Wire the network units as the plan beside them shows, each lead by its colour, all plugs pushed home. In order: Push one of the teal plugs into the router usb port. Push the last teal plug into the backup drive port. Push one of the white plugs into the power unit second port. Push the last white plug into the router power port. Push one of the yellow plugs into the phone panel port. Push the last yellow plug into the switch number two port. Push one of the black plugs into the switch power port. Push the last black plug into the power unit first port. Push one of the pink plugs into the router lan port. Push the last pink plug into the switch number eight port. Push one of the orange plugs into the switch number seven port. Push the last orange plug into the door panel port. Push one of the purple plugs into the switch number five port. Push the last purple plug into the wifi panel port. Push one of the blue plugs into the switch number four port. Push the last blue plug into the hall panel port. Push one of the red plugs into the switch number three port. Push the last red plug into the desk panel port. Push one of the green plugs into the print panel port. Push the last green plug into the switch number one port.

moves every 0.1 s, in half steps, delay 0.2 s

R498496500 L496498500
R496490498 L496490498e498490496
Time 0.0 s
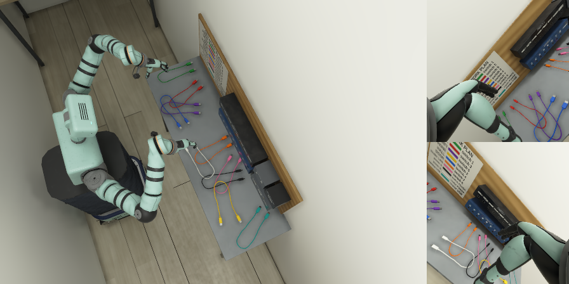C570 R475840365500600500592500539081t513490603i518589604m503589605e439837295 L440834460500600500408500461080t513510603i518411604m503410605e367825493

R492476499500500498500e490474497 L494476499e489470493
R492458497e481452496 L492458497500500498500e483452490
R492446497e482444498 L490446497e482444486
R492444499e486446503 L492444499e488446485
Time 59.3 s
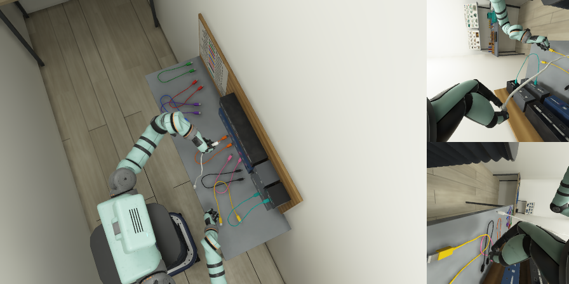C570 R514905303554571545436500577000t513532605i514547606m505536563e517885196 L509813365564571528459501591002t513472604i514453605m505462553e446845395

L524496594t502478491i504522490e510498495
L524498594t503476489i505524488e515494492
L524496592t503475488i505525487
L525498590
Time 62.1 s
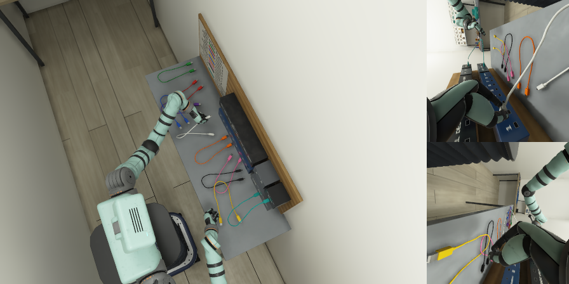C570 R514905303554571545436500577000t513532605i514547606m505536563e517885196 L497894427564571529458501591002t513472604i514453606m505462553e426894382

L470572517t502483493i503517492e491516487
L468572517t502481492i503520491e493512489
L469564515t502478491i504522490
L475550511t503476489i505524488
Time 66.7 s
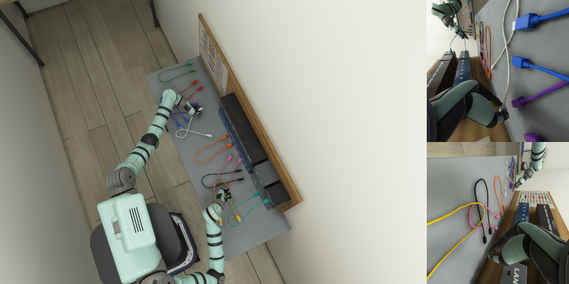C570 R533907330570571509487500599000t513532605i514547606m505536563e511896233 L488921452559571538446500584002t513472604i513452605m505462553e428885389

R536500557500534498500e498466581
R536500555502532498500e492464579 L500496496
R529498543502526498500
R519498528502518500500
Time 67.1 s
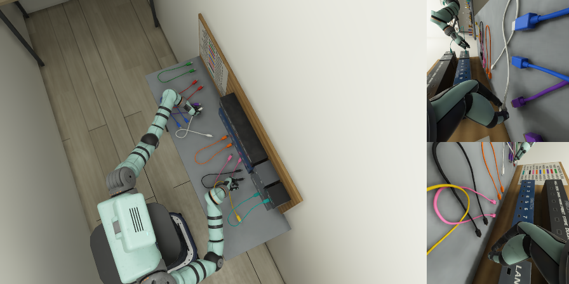C570 R542908342570571491513501599000t513532605i514547606m505536563e509890251 L488921452559571538446500584002t513472604i513452605m505462553e428885389

R509496513502510500500
hold
hold
R500498496
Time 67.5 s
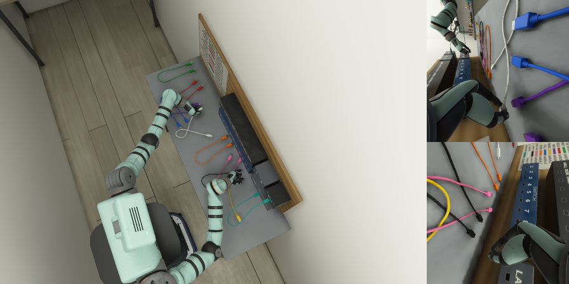C570 R545908347569571485522500598000t513532605i514547606m505536563e508888258 L488921452559571538446500584002t513472604i513452605m505462553e428885389

hold
Lt500488497
hold
L499494494
L501494494 B500501500
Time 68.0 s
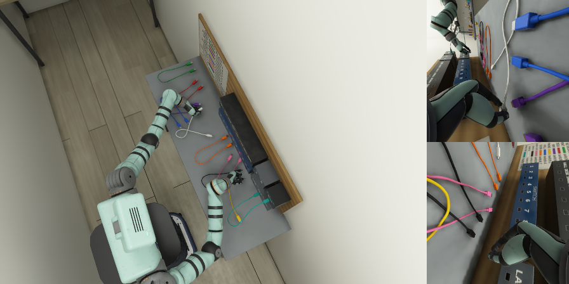C570 R545908347569571485521500598000t513532605i514547606m505536563e508888258 L488921452559571538446500584002t513472604i513452605m505462553e428885389

L501496492 B499502500
L501496492 B499503500
L501496492 B499504500
L503496490 B499505500
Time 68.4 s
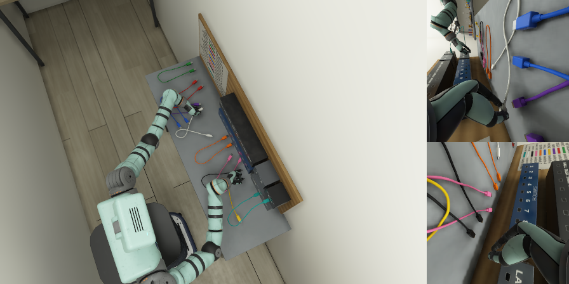C570 R545909347569571485521500598000t513532605i514547606m505536563e507888258 L488921452559571538446500584002t513472604i513452605m505462553e427886389

L505496487 B499505500
L507496487 B499506500
L509496485 B499507500
L509494485 B498507500
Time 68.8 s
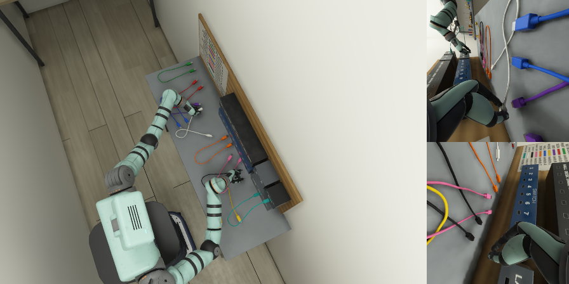C570 R543908349569571485521500598000t513532605i514547606m505536563e506888260 L488921452559571538446500584002t513472604i513452605m505462553e426888389

L509496485 B498507500
L508494483 B498508500
L510494483 B498509501
L510496481 B498510501
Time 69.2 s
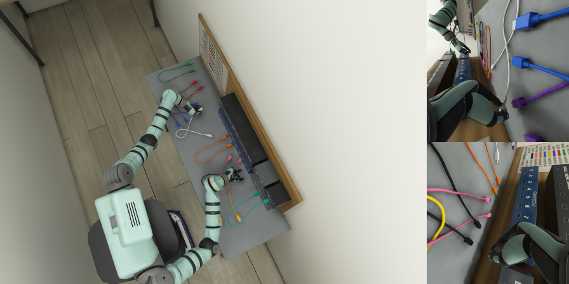C570 R541908351569571485521500598000t513532605i514547606m505536563e504888263 L488921452559571538446500584002t513472604i513452605m505462553e424890390

L512498481 B498511500
L512498481 B497511500
L514494478 B497511500
L514494476e515508486 B497512500
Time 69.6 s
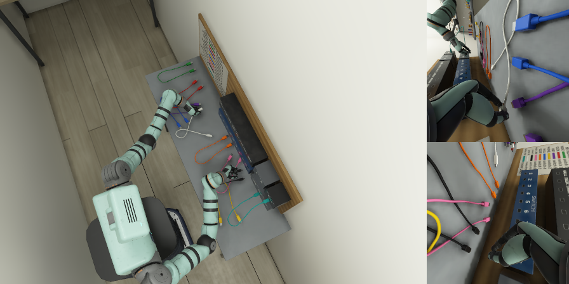C570 R538908355569571485521500598000t513532605i514547606m505536563e501888267 L488921452559571538446500584002t513472604i513452605m505462553e422893391

L514496476 B497512500
L516496476 B497513501
L516496476 B497514501
L516496476 B497514500
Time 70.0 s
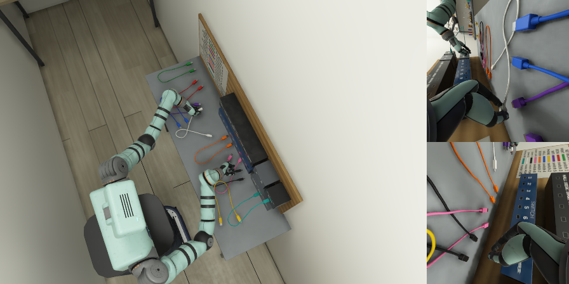C570 R535908359569571485521500598000t513532605i514547606m505536563e497888271 L488921452559571538446500584002t513472604i513452605m505462553e420896392

L515496474 B497514500
L519496472 B497514500
L519496472 B497515500
L519496472 B496516501
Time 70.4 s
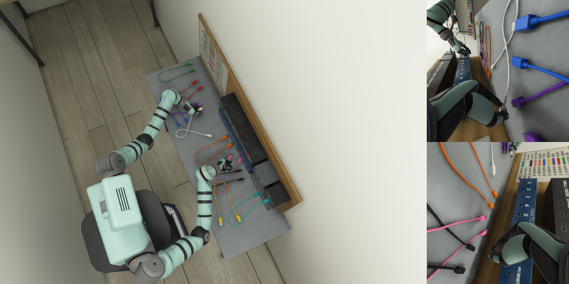C570 R531908365569571485521500598000t513532605i514547606m505536563e493888276 L488921452559571538445500584002t513472604i513452605m505462553e418898393

L517496474 B496516501
L517496474 B496516500
L519496470 B496516500
L519496470 B496516500
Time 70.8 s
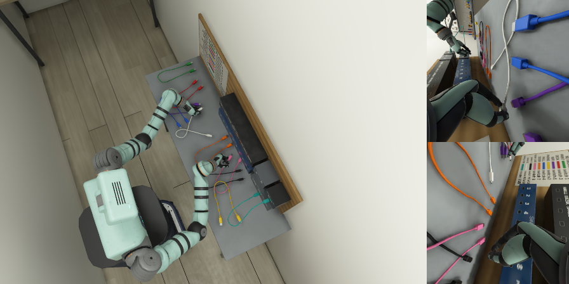C570 R526908371569571485521500598000t513532605i514547606m505536563e489888282 L487921452559571539445500584002t513472604i513452605m505462553e414900396

L521496470 B497516500
L521496472t502488495i502511496e516504484 B497516501
L521496472e518504482 B496517501
L519496470 B496517500
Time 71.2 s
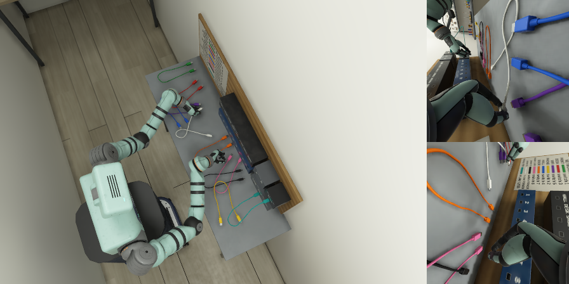C570 R522908376569571485521500598000t513532605i514547606m505536563e484888288 L487921452559571539445500584002t513472604i513452605m505462553e412902397

L519494470 B496517500
L519496470 B496517500
L521496470 B496517500
L521496472 B496517501
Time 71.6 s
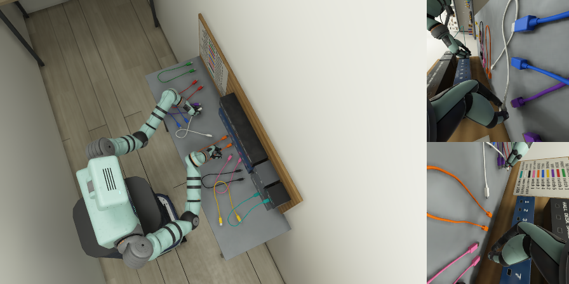C570 R517908382569571485521500598000t513532605i514547606m505536563e480888294 L487921452559571539445500584002t513471604i514452605m505462553e409904399

L521496470 B496517501
L519496470 B496516500
L519496472 B496516500
L519494470 B496516501
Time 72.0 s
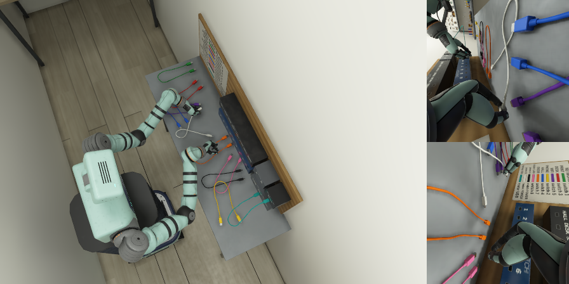C570 R512908389569571485521500598000t513532605i514547606m505536563e475888300 L487921452559571539445500584001t513471604i514452605m505462553e406905402

L519496472 B497516501
L519496474e516500484 B497516500
L519496474e518500484 B496516500
L517496472 B496516500
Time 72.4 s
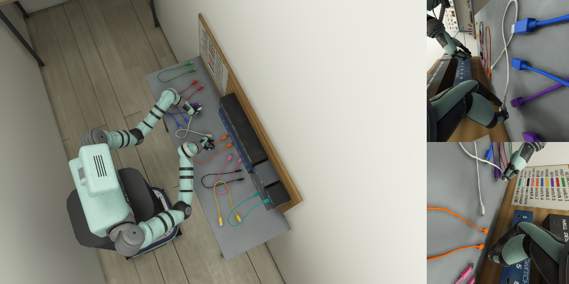C570 R508908394569571486521500598000t513532605i514547606m505536563e470888306 L487921453559571539445500583001t513471604i514452606m505462553e404905404

L517496472 B497515500
L517496474 B497514500
L517496474 B497514501
L517496474 B497514501
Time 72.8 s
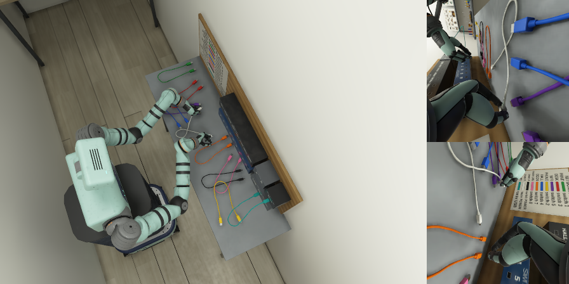C570 R503908400569571486521500598000t513532605i514547606m505536563e466888311 L487921453559571539445500583001t513471604i514452606m505462553e401906406

L516496478 B497513500
L514496478 B497513500
L514496476 B497513500
L514496478 B497512500
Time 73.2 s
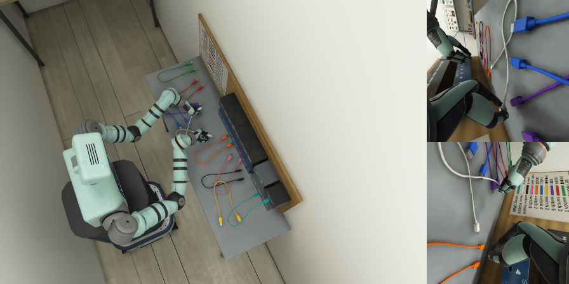C570 R500908405569571486520500598000t513532605i514547606m505536563e463888316 L487921453559571539445500583001t513471604i514452606m505462553e399906409

L514496480 B497511500
L514496478 B497511500
L512496479 B498510500
L510496483e513496489 B498509501
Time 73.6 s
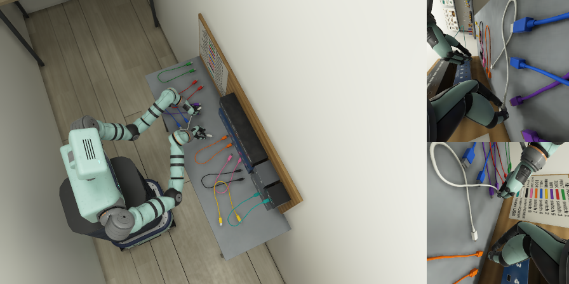C570 R496908409569571486520500598000t513532605i514547606m505536563e459888320 L486921453559571539445500583001t513471604i514452606m505462553e397906411

L511496485 B498509501
L508496483 B498509500
L509496485 B498508500
L507496487 B498507500
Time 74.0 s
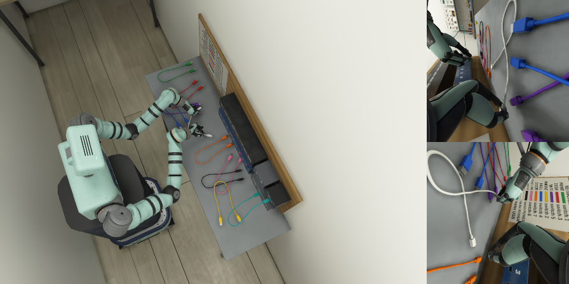C570 R493908413569571486520500598000t513532605i514547606m505536563e457888324 L486921453559571539445500583001t513471604i514452606m505462553e396905411

L507496487 B499506500
L507496487 B499505500
L505496489 B499505500
L503496490 B499504500
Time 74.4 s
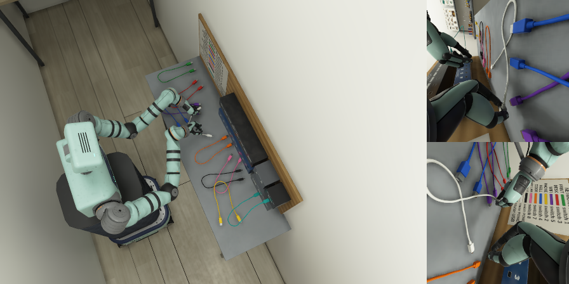C570 R491908415569571486520500598000t513532605i514547606m505536563e455888326 L486921453559571539445500583001t513471604i514452606m505462553e395905413

L503496492 B499503500
L503496494 B499503500
L501496494
L500496496 B500501500
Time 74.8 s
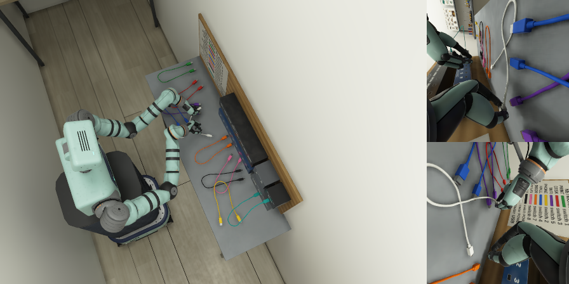C570 R490908416569571486520500598000t513532605i514547606m505536563e454888327 L486921453559571539445500583001t513471604i514452606m505462553e394905413

hold
hold
hold
R514516501t500499500i499501500
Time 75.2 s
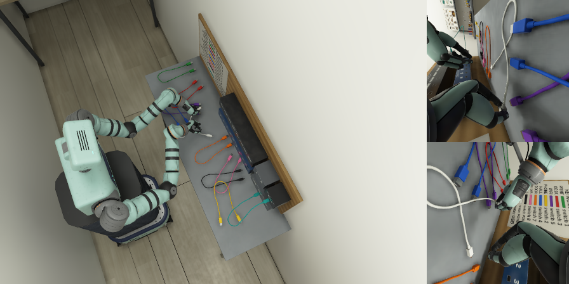C570 R490908417569571486520500598000t513532605i514547606m505536563e454888327 L486921453559571539445500583001t513471604i514452606m505462553e394905413

R532534503500502500500t500493500i499507500
R539540504t500488500i499512500
R535536504500502500500t500489500i499511500
R520520502
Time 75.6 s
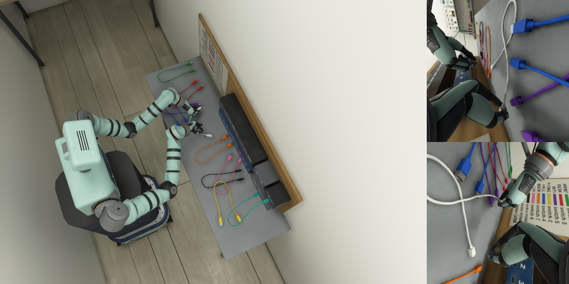C570 R495914417569571485521500598002t513529605i513550606m505536563e454886328 L486921453559571539445500583001t513471604i514452606m505462553e394905413

hold
hold
hold
Lt501489497i502512496
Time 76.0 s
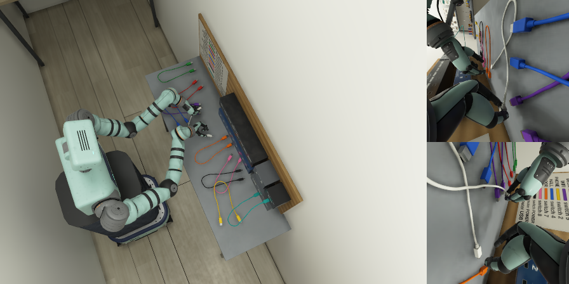C570 R499918418569571484522500598015t513520605i512559606m505536563e454885329 L486921453559571539445500583001t513471604i514452606m505462553e394905413

hold
R500498498
R504510496
R506524495
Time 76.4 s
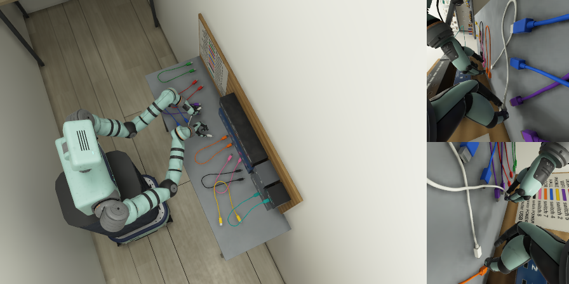C570 R499918418569571484522500598016t513520605i512559606m505536563e454885329 L486921453559571539445500583002t513471604i514452606m505462553e394905413

R508530495
R510530495t500504500i500495500
R508526495t500506500i500493500
R506518495t500506500
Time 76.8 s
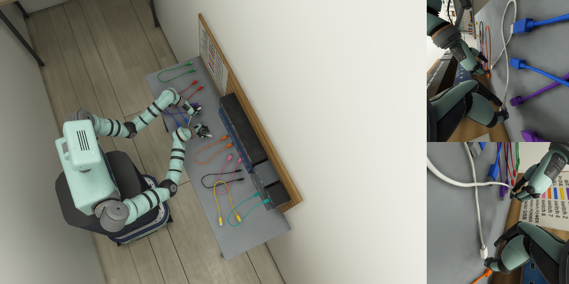C570 R500924418569571484522500598016t513520605i512559606m505536563e454886330 L486921453559571539445500583002t513471604i514452606m505462553e394905413

R502508496t500505500i501493500
Rt500505500i501493500
Rt500505500i501492500
Rt500505500i501490499
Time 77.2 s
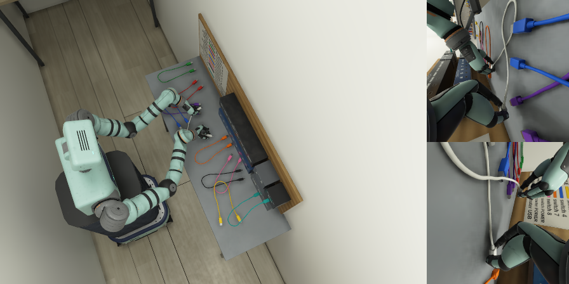C570 R501927417569571484522500598006t512526605i513553606m505536563e453886330 L486921453559571539445500583002t513471604i514452606m505462553e394905413

Rt500505500
Rt501509497i503485495m500500499
Rt503519492i505476490m500500497
Rt504527487i507469484
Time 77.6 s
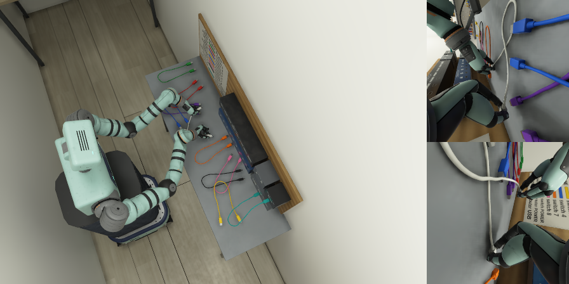C570 R501927418569571485522500598001t512529605i513549607m505536562e453886330 L486921453559571539445500583002t513471604i514452606m505462553e394905413

Ri506470484m500500497
Rt503527487i506469484m500500497
hold
Rm500500497
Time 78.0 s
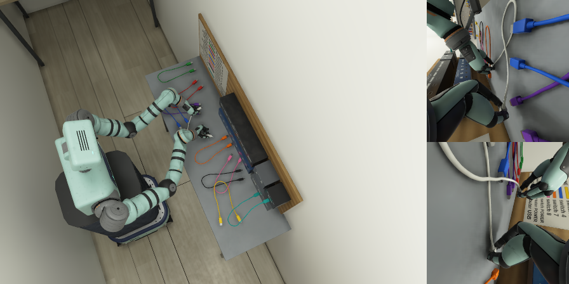C570 R501927418569571485522500598000t513530604i513548607m505536559e453886330 L486921453559571539445500583002t513471604i514452606m505462553e394905413

R500498496 L500492498
R496484496 L500476498e499496514
R490462497t504526488m500500498 L500454496e495496529
R476434500t503519492i504475489m500500498 L495432492500498500500e488494543
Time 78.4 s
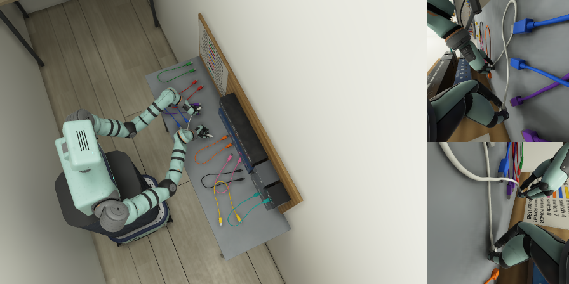C570 R501927417569571484522500598000t512530604i513548607m505537556e453886330 L486920453559571539445500583002t513471604i514452606m505462553e394905415

R466416501500498500500t503516494i503479491m500500498 L491416487500496500500t502488496i502514494e481490554
R471406489502492500500t504519492i504476489m500501498 L483414476500490500500t502485495i503517493e477490555
R481408472502486500500t504522491i504474488e529494467 L478418462500486500500t502482493i503519491e477492547
R483430450502476500500t505525489i504472487e542498439 L477430448498484498500t502480492i501521490e488498517
